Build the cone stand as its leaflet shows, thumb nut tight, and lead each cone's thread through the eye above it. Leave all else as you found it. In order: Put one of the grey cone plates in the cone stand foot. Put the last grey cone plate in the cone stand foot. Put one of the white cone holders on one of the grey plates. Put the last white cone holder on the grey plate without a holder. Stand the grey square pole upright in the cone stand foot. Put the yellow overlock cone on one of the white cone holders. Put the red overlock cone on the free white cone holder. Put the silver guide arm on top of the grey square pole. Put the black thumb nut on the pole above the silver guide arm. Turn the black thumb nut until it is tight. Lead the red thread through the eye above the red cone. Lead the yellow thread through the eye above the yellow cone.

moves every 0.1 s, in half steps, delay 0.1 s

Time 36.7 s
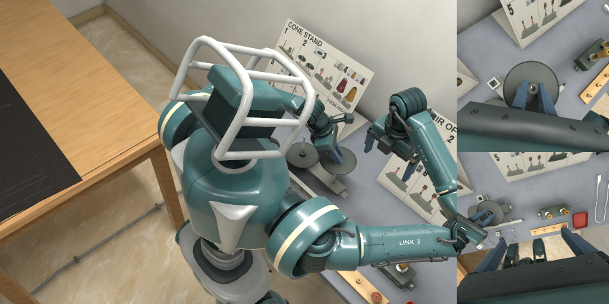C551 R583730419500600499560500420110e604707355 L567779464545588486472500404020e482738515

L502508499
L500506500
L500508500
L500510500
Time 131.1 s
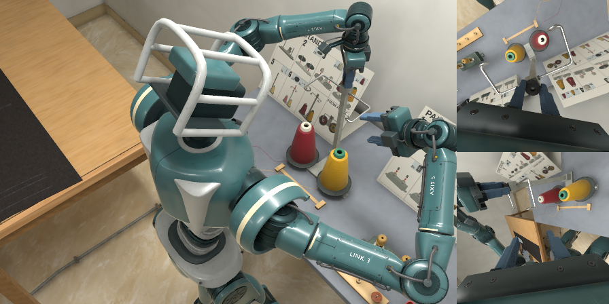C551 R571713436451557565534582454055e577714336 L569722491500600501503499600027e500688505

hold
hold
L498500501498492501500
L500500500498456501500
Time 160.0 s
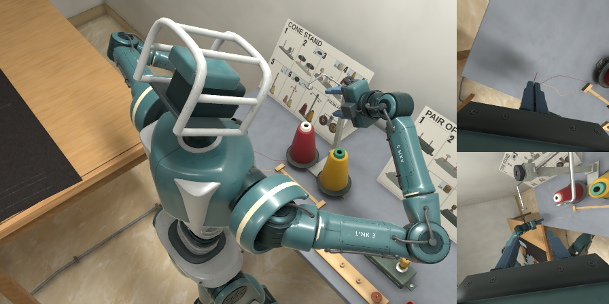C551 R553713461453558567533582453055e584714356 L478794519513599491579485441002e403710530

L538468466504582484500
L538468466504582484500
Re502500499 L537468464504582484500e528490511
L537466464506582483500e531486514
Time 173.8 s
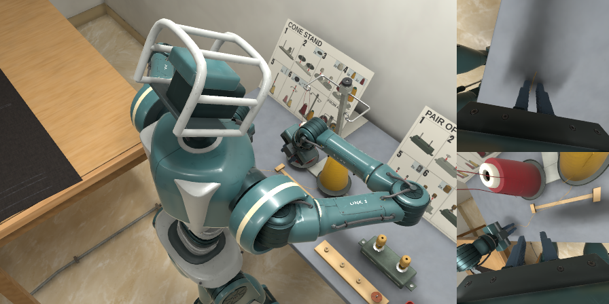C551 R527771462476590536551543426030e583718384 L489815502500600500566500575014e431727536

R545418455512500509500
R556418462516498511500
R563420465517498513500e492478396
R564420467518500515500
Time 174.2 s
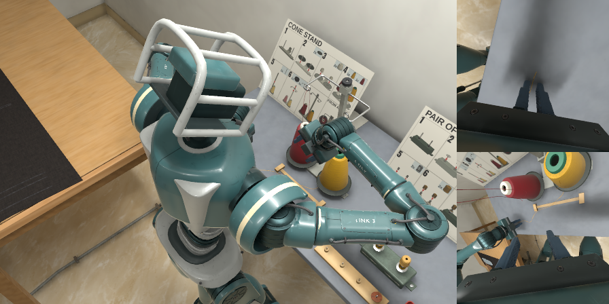C551 R537753453470585544548553431055e585712363 L489815502500600500566500575014e431727536

R563420469520500514500
R565420468519500512500
R565420468519500512500
R564420467520500514500
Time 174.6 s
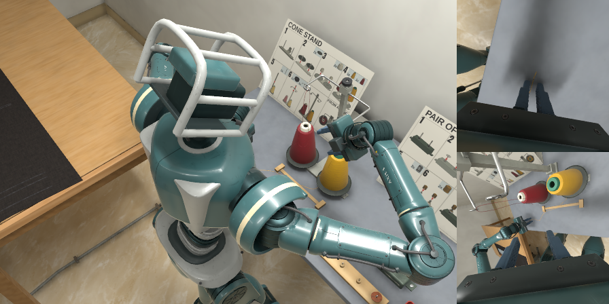C551 R551736446462574555542567439055e581709344 L489815502500600500566500575014e431727536

R564422467518500515500
R563420469517500513500
R554430473516498511500
R543446479514500508500e493492484
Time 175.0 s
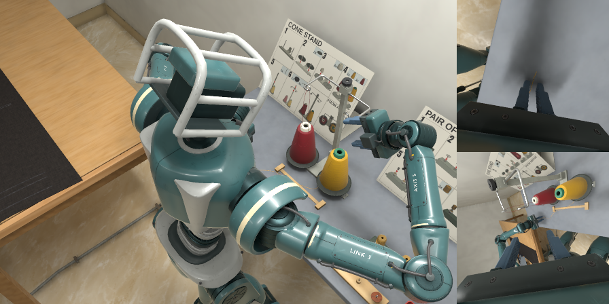C551 R564719440456562565535578449055e577709335 L489815502500600500566500575014e431727536

R527468486508500505500e496494489
R510486494e499496498
Re501500502
hold
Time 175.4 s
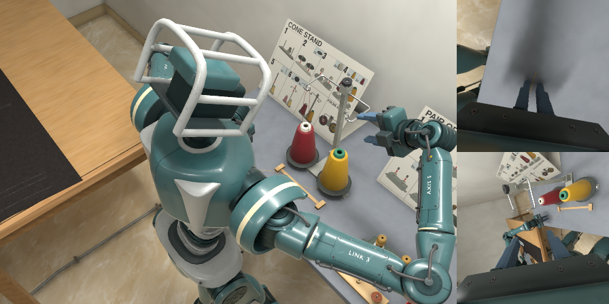C551 R569713437453557567533582453055e575708332 L489815502500600500566500575014e431727536

hold
L500498500500500500495
hold
hold
hold
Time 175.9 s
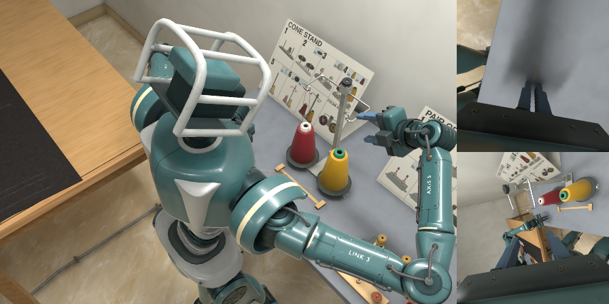C551 R569713437454558567533582453055e575708332 L489814502500600500566500575009e431727536

L500502500500500500506
hold
L500500500
hold
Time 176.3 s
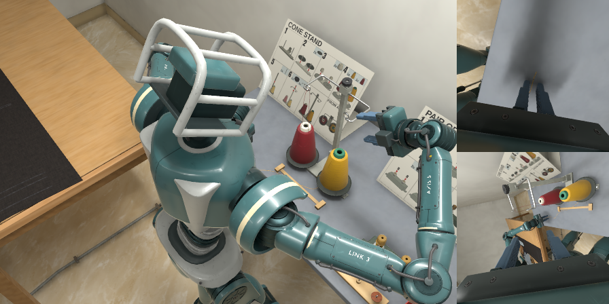C551 R569713437454558567533582453055e575708332 L489814502500600500566500575015e431727536

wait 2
L500508500
L500514500
L500512500
hold
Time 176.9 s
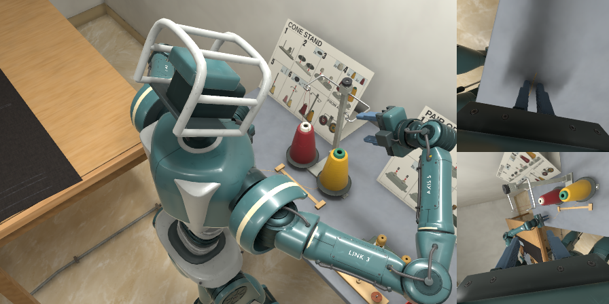C551 R569713437454558567533582453055e575708332 L489816502499600500566500575015e432728536

hold
hold
L500502500499500498491
hold
hold
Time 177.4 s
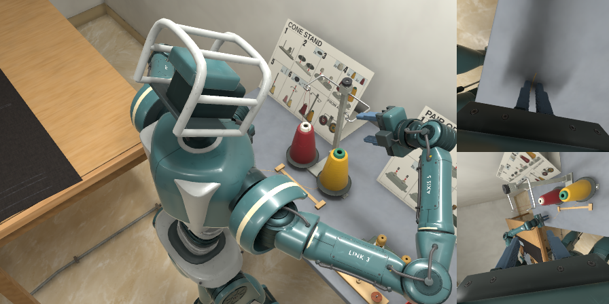C551 R569713437454558567533582453055e575708332 L489816502500600500566500575012e431728536

hold
hold
L500500500
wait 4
L500484500500508500500
L500468500499520498500
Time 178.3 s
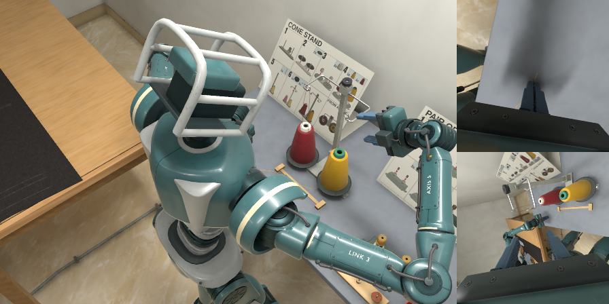C551 R569713437454558567533582453055e575708332 L489816502500600500567500575002e431728536

L502462499500542496500
L501464497499564494500
L503464498498578492500
L504464495497582490500
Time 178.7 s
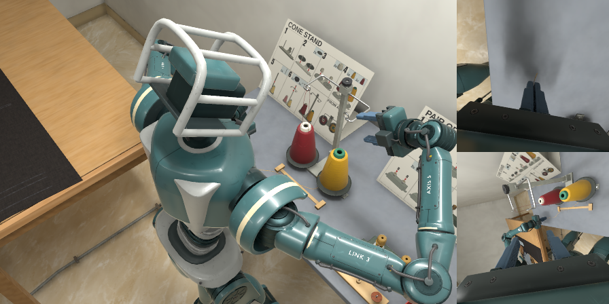C551 R569713437454558567533582453055e575708332 L489808501503600498588498547002e428724537

L508462493498584489500e492474502
L513462490500584488500e499476503
L520466486502584487500e507482503
L524468481503584486500e512484505
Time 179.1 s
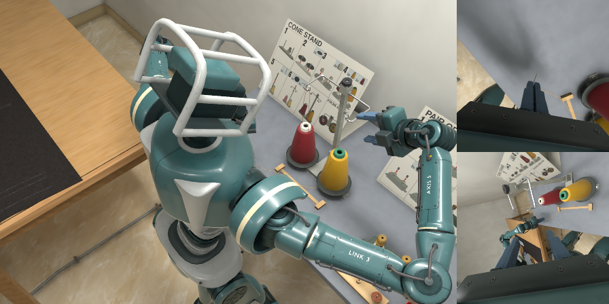C551 R569713437454558567533582453055e575708332 L491800500508599493599492488002e426719537

L529466478504584484500
L531466474504582484500
L535468472506582483500
L534468471506582483500
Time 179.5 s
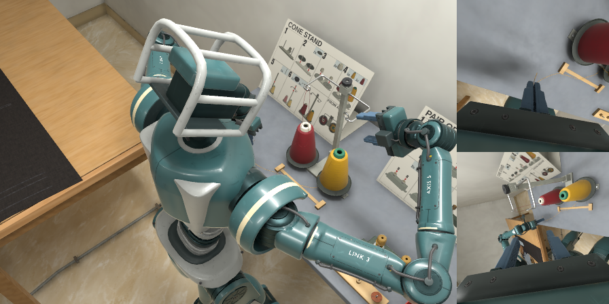C551 R569713437454558567533582453055e575708332 L498793495513599490573483433002e429716538

L535468472505584481500
L532468472505584481500e525482504
L532468472506582483500e533478504
L532468472506582483500
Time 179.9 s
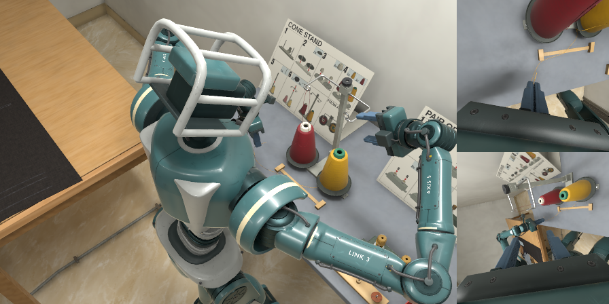C551 R569713437454558567533582453055e575708332 L504787490518597484526480406002e435714539

L532468472506582483500
L532468472507582480500
L533468473509582476500
L533468473511580475500e532480499
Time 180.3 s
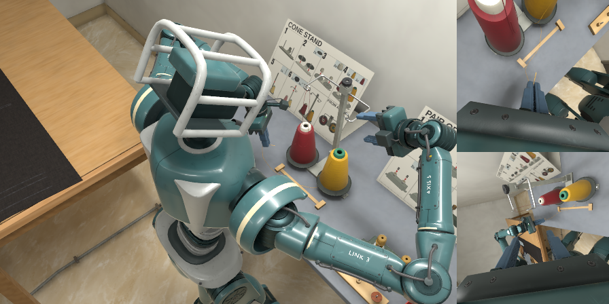C551 R569713437454558567533582453055e575708333 L511781484519596478466485407002e442711539

L533468473512578474500
L535468472515578470500
L533468473514578469500
L533466473514578469500
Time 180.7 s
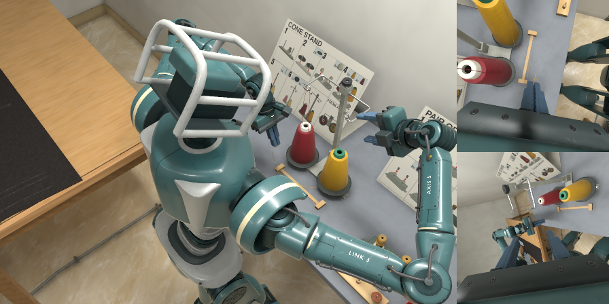C551 R569713437454558567533582453055e575708333 L519773477523594474415507448002e449708538

L533466473516578467500
L534468471515576466500e526488494
L533468473513576467500e523486496
Re501498497 L533466473514578469500
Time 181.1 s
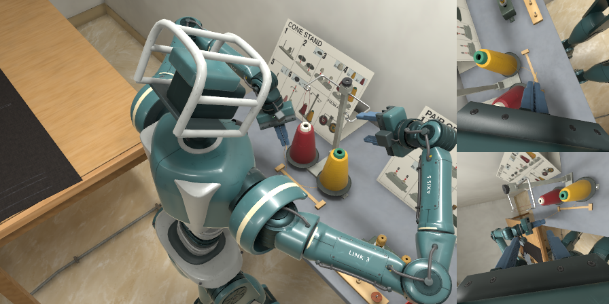C551 R569713437454558567533582453055e575708333 L526766472529591469405531502002e454706537

L532466472516578467500
L532466472514576469500e530494492
L539448475513566471500
L541436478511556475500
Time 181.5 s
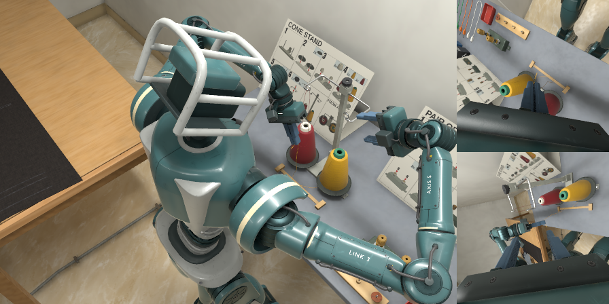C551 R569713437454558567533582453055e575708332 L534758466529588462430547554002e460704536

L544420483507538484500
R504500500 L546406491504522491500
R522500494 L550402498502510496500
R539502491 L557410506
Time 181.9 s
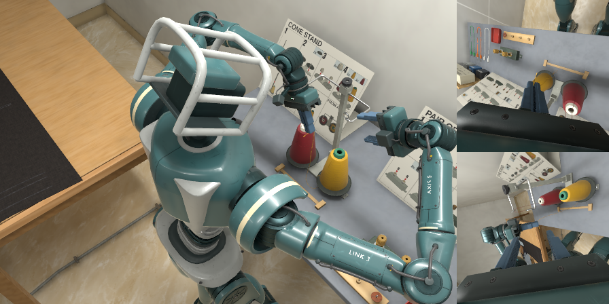C551 R570713437454558567533582453055e575707332 L543740463528587459451550571002e468699533

R534510506 L568434520
R514520527 L576462534e539486475
R491526543 L579484544e539496475
R476526547 L579496544499500498500e539502475
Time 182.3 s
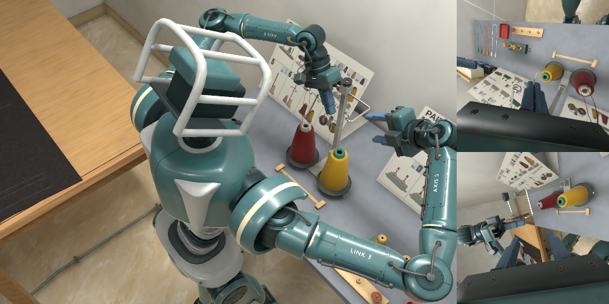C551 R575715438453557567533582453055e577709335 L556729467528587459451549572002e477693527

R468524544 L570502524e544506472
R468524544 L558506500
R472522540e510502524 L546506480
R477518532e508502521 L533504473
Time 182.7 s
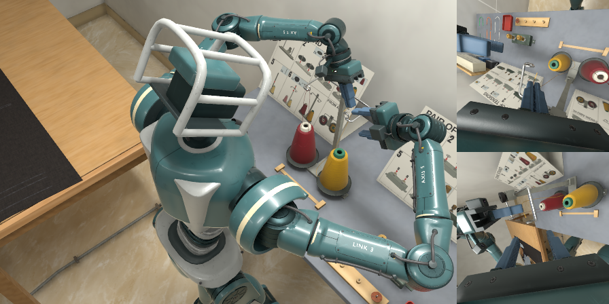C551 R568721449453558567533582453055e579710341 L572728472528587458451550571002e486694521

R487510517e504498511 L517502481
L505502492
hold
hold
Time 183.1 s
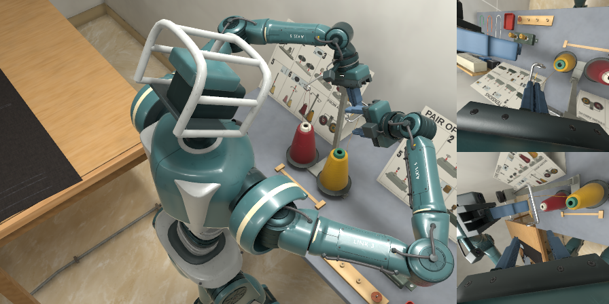C551 R566723452454558567533582453055e581710344 L575729469528587459451550572002e491694517

R500500500
hold
L500500500
hold
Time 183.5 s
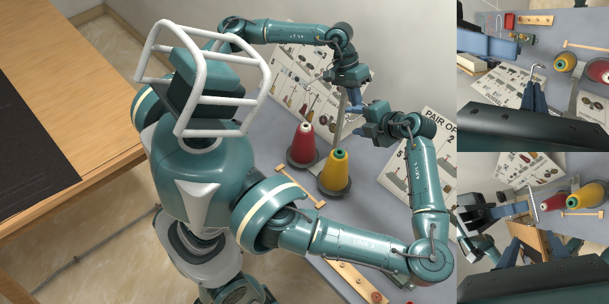C551 R566723452454558567533582453055e580710344 L575729469528587459451550572002e490694517

hold
hold
hold
hold
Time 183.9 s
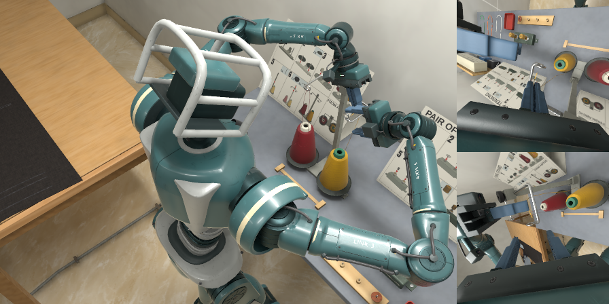C551 R566723452454558567533582453055e580710344 L575729469528587459451550572002e490694517

hold
hold
hold
hold
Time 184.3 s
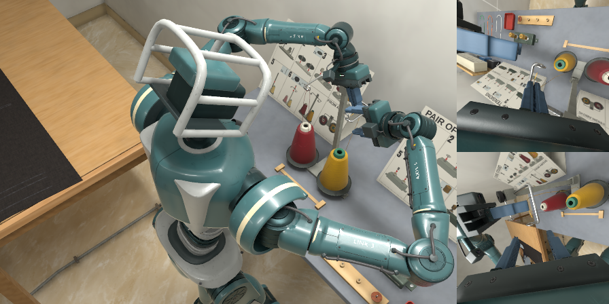C551 R566723452454558567533582453055e580710344 L575729469528587459451550572002e490694517

hold
hold
hold
hold
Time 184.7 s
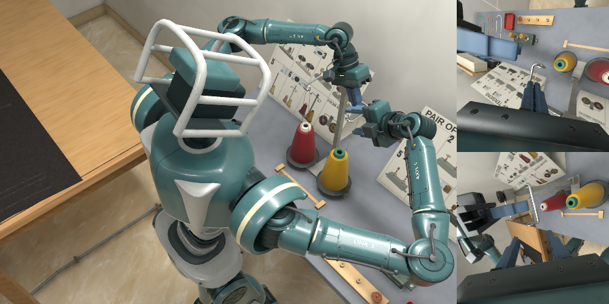C551 R566723452454558567533582453055e580710344 L575729469528587459451550572002e490694517

hold
hold
hold
hold
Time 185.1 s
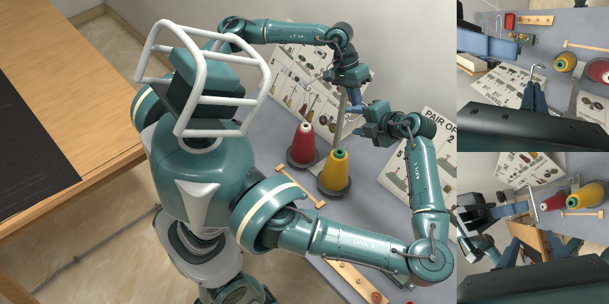C551 R566723452454558567533582453055e580710344 L575729469528587459451550572002e490694517

hold
hold
hold
hold
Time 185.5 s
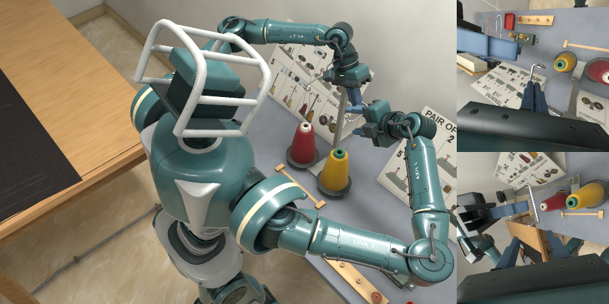C551 R566723452454558567533582453055e580710344 L575729469528587459451550572002e490694517

hold
R498506508500500500496 L489496497
R493510516 L477492497
R491512520 L476492495
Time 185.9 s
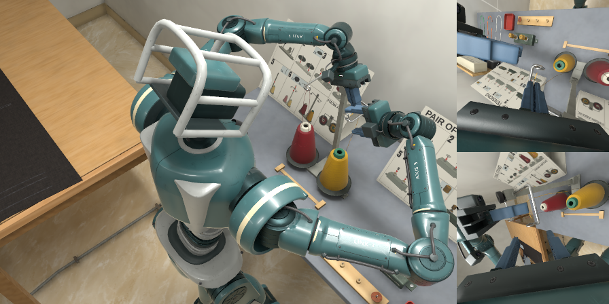C551 R566724453454558567533582453055e581710344 L574729468528587459451550572002e490694518

R492510518500500500496 L484496493
R497506511 L488500491
R499502503500500500496 L488504491
L489504493
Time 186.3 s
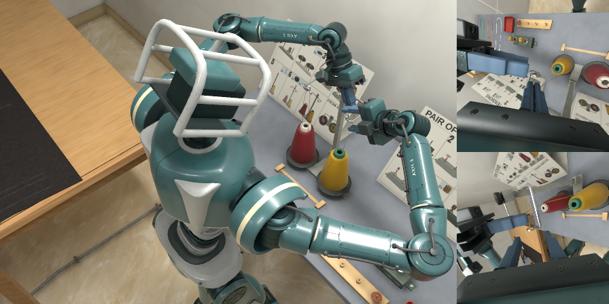C551 R565726456454558567533582452043e582711347 L570728467528587459451550571002e487693520

R500500500500500500496 L489504493
R500500500
R500500500500500500497
L500500500
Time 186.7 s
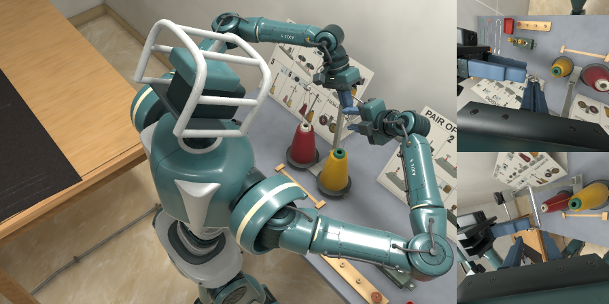C551 R565726456454558567533582452036e582711347 L568728466528587459451550571002e486693521

hold
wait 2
R494508510501500502482
R488516519
R485522523500500500500
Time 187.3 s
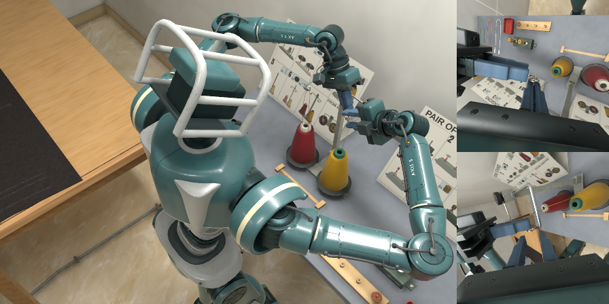C551 R564727458453557567532582453022e582711347 L568728466528587459451550571002e486693521

R486520520
R491512512
hold
hold
